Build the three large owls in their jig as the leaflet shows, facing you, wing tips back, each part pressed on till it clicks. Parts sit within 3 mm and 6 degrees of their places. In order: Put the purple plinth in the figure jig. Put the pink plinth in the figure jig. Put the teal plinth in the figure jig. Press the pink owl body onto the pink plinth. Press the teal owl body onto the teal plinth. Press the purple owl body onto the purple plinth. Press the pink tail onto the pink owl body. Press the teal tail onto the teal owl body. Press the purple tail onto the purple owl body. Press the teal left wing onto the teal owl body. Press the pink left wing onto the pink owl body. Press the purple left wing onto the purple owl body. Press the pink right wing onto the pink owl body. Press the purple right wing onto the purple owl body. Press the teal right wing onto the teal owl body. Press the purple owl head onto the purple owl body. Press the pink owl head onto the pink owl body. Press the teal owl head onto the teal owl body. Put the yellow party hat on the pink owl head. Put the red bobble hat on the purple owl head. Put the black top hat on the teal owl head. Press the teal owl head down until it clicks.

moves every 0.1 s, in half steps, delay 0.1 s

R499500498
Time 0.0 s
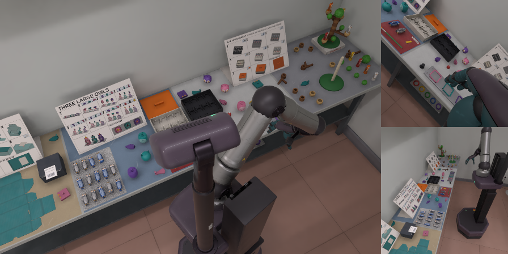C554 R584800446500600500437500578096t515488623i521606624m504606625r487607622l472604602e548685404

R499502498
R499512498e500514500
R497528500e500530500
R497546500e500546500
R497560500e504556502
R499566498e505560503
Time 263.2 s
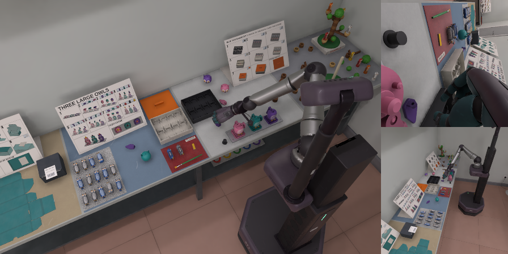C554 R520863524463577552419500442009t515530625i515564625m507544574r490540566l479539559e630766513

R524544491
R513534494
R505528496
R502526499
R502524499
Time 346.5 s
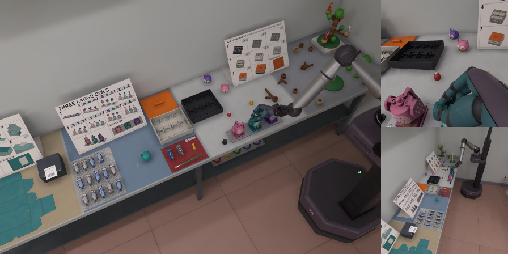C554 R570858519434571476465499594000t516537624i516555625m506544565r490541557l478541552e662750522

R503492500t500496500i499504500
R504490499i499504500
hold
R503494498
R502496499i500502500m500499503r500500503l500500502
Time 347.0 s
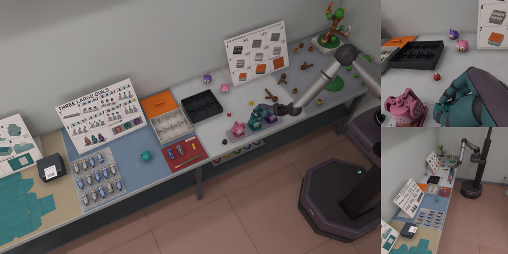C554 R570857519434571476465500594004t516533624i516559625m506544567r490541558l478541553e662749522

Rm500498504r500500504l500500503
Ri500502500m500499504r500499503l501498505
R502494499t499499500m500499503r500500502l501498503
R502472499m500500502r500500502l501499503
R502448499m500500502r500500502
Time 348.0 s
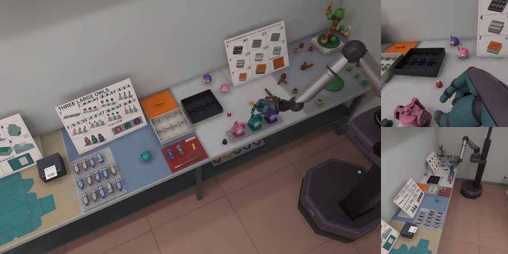C554 R570846519434571476465499594006t515532624i516562625m506543574r490541565l479539560e667741519

hold
hold
B500502500
B502507500
B503515500
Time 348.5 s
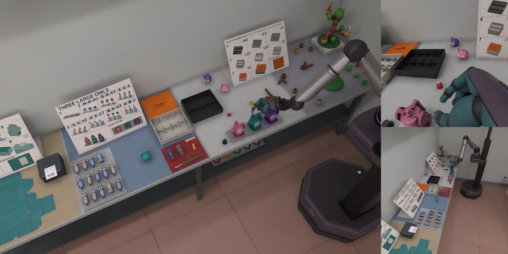C554 R569845519434571476465499594006t515532624i516562625m506544574r490541566l479539560e666740518

B505523500
B507531500
B509539500
B510545500
B511551500
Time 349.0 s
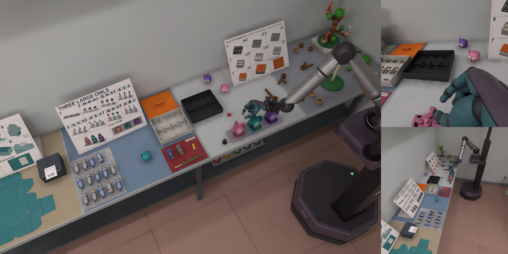C554 R552845515434571476465500594006t515532624i516562625m506544574r490541566l479539560e649740514

R502498499 B513556500
B514561500
B515564500
B515567499
B515569499
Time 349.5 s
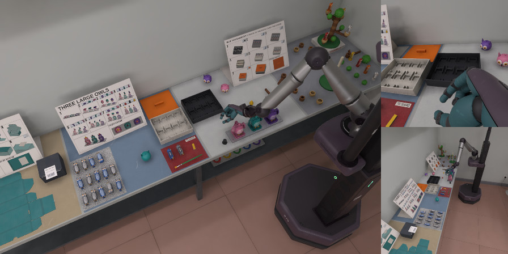C554 R520845508434571476465500594006t515532624i516562625m506544574r490541566l479539560e617740507

B515570500
B515570500
B516568500
B515566500
B514563500
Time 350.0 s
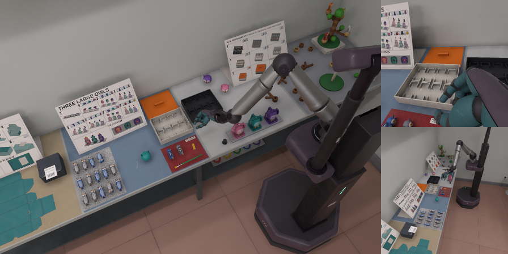C554 R487845501434571476465499594006t515532624i516562625m506544574r490541566l479539560e588740501

B513559500
B512555500
B511549500
B510543499
B508536500
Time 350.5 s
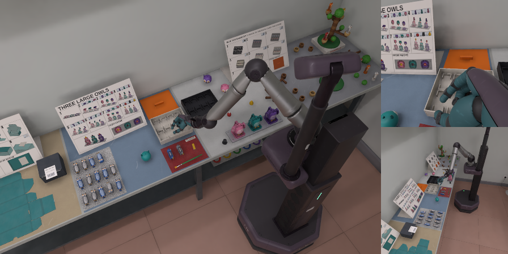C554 R458845494434571476465499594006t515532624i516562625m506544574r490541566l479539560e558740494

B506528500
B505520500
B503513500
hold
hold
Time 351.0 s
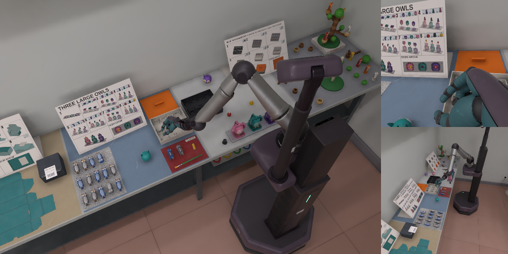C554 R446845492434571476465500594006t515532624i516562625m506544574r490541566l479539560e544740491

hold
hold
hold
hold
hold
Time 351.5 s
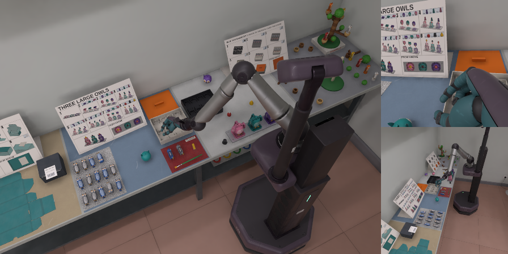C554 R447845492434571476465499594006t515532624i516562625m506544574r490541566l479539560e544740491

R515498522502500496500
R526496546504502492500
R545496582504504486500
R558496605506504482500
R568496625508504478500
R574496635509504475500
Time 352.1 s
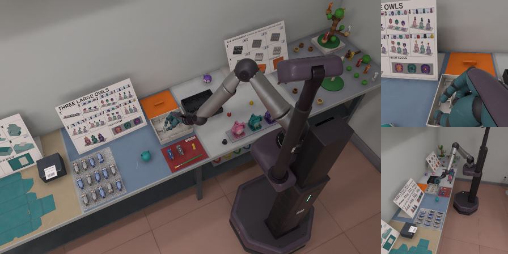C554 R452845502438575478466500594006t515532624i516562625m506544574r490541566l479539560e548737492

R576494641509506475500
R578494643507506474500
R576494644507506474500
R578496643507504474500
R576496644509504475500
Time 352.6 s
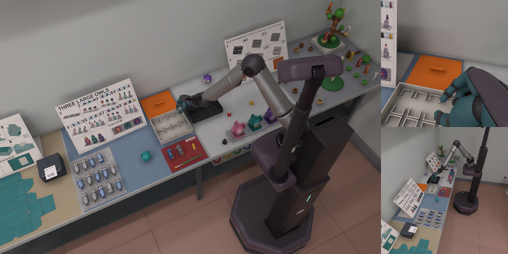C554 R467845531452586485470500595006t515532624i516562625m506544574r490541566l479539560e553732493

R578496643509506475500
R578496643509506473500
R576498641509506473500
R575500642509506473500
R578502643507506474500
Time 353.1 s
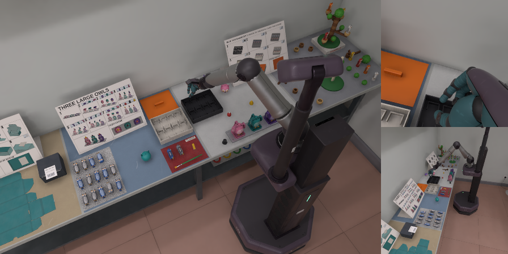C554 R483845561468594491473500596006t515532624i516562625m506544574r490541566l479539560e547736489

R578508643507506474500
R578512643507506474500
R576520641507506474500
R574528638507504474500
R569542629507504477500
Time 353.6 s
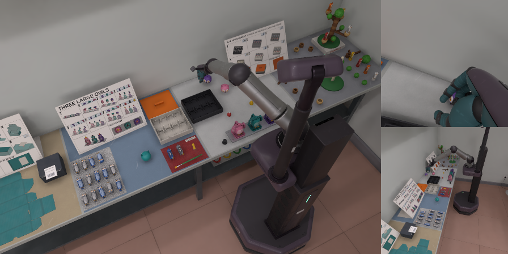C554 R500848593488599497477500597006t515532624i516562625m506544574r490541566l479539560e540752499

R561554612505504481500
R545562582504504486500
R531560552503502490500
R517542525
hold
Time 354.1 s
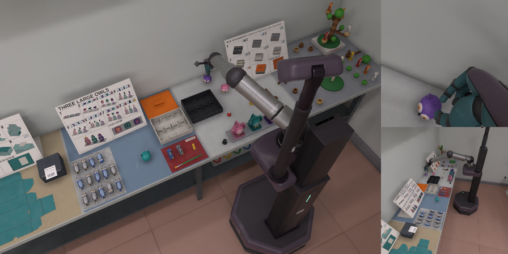C554 R510859612500600499479501598006t515532624i516562625m506544574r490541566l479539560e539768510

R504506502
hold
hold
hold
Rt500499501i500503501m500500501
Rt500490502i500513502m499501511
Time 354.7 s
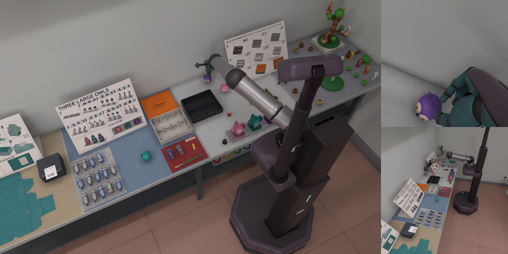C554 R510861613500600500479500598006t515532624i516562625m506544574r490541566l479539560e539769510

Rt500475502i500527502m498513533
Rt500463500i503533500m498541547
Rt500466497i507530497m500554539
Ri506518496m502548517
Ri505508498m502527502
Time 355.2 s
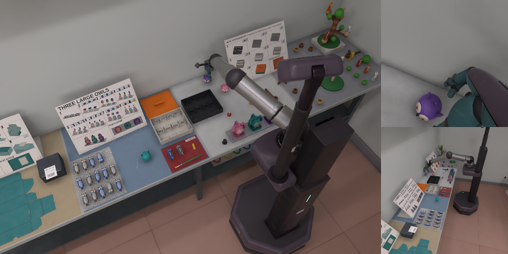C554 R510861613500600500479500598087t515493624i520601626m505588626r490541566l479539560e539769510

Rm501512499
hold
hold
R503500500t500502501i500498501m500499500
R501512504t500509502i500488501m500488500
R497526510t500510502
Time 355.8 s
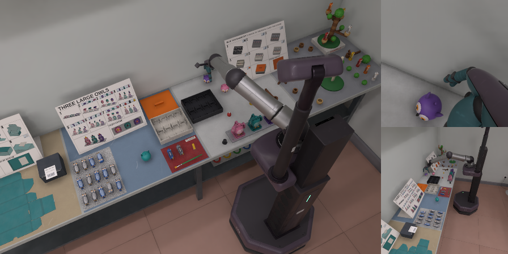C554 R510861613500600500479500598096t515489623i523604625m506606626r490541566l479539560e540770510

R496538511t500512501i500491500m500489500
R496540511
R498534507t501498500i500501500m500499500
R500526503t501500500i500498500m500498500r500500498l500500498
R500522500t500496498i500499500m500499500r500499500l501500500
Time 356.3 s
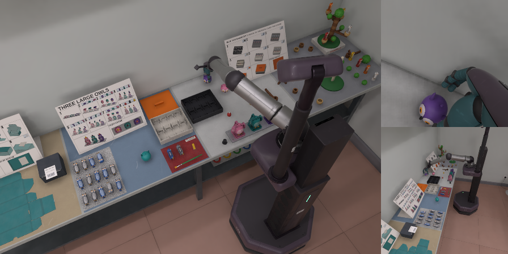C554 R509868615500600500479500598076t515502626i523592626m506593626r490541566l479539560e540776513

R502520499t500500499
R502520499t500500499r500500501l500500501
R503518500t500503500
R503514500i500499500m500498500
Ri501500500m500500499
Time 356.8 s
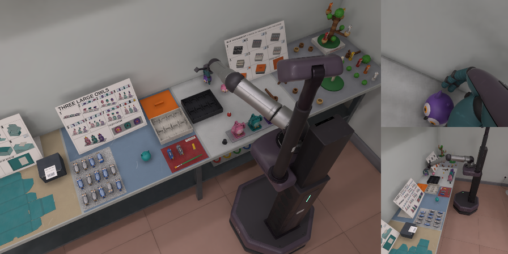C554 R509872615500600500479500598077t515500625i523591626m506592626r490540566l479539560e540779514

Rt500504500i500499500m500498499l500500499
Rt500499500i500501500m500501500l501500500
Rt500503500i500498500m500498500r500500499l500500499
Rt500499500i500501500m500501501r499500500l500500501
Rt500503500i500497500m500495500
Rt500503500i500496500m500495500r500500501
Ri500497500
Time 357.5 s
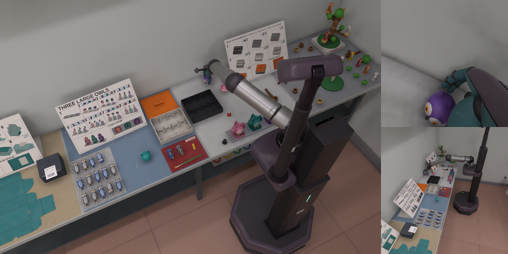C554 R509873615500600500479500598070t515504625i524589626m506588625r490540566l478539560e540780514

Rt500503500i500496500m500495500
Rt500503500i500496500m500495500
Rt500503500m500495500
Rt500503500i500496500m500495500
Rt500503500i500496500m500495500
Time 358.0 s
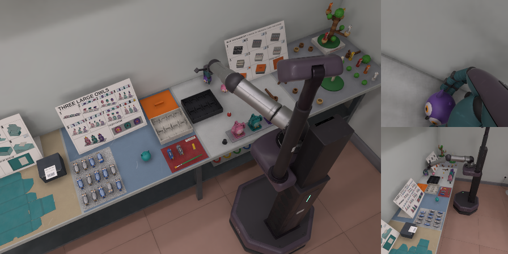C554 R509873615500600500479500598058t515509625i524583626m506580625r490540566l478539560e540780514

Rt500503500i500496500m500495500
Rt500504500i500495500m500495500
Ri500495500m500495500
Rt500499500i500495500m501500500
R503496498i500494500
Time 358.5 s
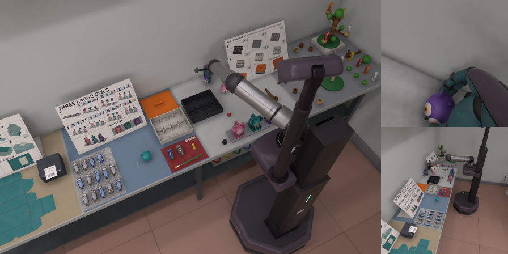C554 R509873615500600500479500598050t515511625i524576626m506575626r490540566l478539560e540780514

R503494498i500497500
R502486499t500512499i500496499m500494499r500500499l500500499
R502478499t501525497i499492498m499489497r500500497l501500497e493498491
R502466499t502532494i498487497m499486496e494488489
R503454498i498486497r500500497l501501497e496478488
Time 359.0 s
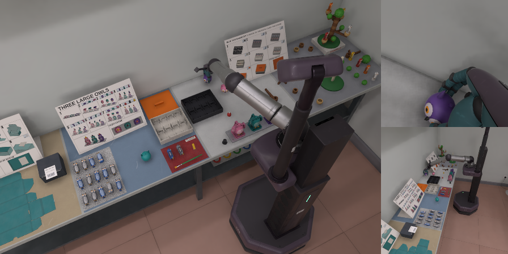C554 R509871615500600500479500598047t515512625i524574626m506574625r490540565l479539558e539779513

R502448499t502530493i499483496m500483495r500500497l501500497e500472490
R502450499i499483496r500500497e501474492
R502462499r500500497l500500498e502482496
Re502492499
Rm499485495r500500497l500500498
